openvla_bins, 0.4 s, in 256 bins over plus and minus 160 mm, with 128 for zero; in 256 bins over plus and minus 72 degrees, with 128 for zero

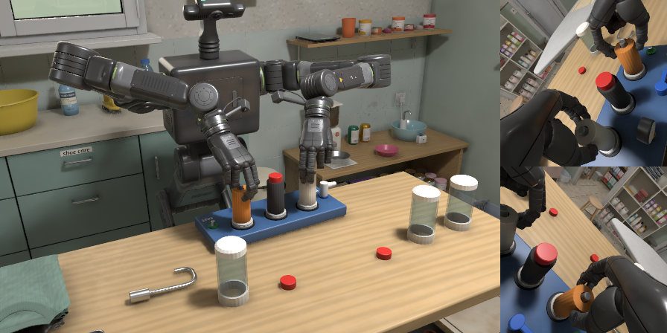R -21 57 1057, 3 92 39, 63 28 -72, 34, tips 15 22 124, 24 71 125, 6 71 125, -10 40 59, -21 40 54. L 141 19 1126, 3 92 39, 18 -38 90, 35, tips 15 -21 124, 24 -71 126, 6 -71 125, -10 -40 60, -21 -40 55. Camera 576, -3 -92 -39

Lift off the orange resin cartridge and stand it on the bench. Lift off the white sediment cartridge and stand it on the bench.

129 124 126 128 128 128 53 128 128 128 128 128 128 128 128 128 128 129 127 128 129 126 127 124 127 128 128 128 53 129 126 128 128 129 128 128 129 128 128 127 127 128 127 126
